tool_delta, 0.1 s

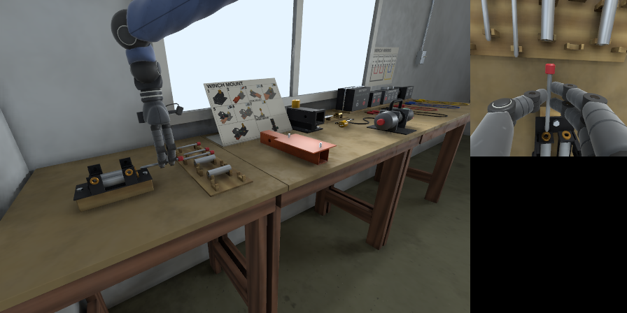R -231 246 614, 6 99 -9, 51 -10 -86, 2, tips 0 -12 176, 15 12 178, -15 12 178. Camera 311, -2 37 93, 100 5 0

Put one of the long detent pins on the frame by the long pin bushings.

R500500500500500500499t500520490i500481491m500483492
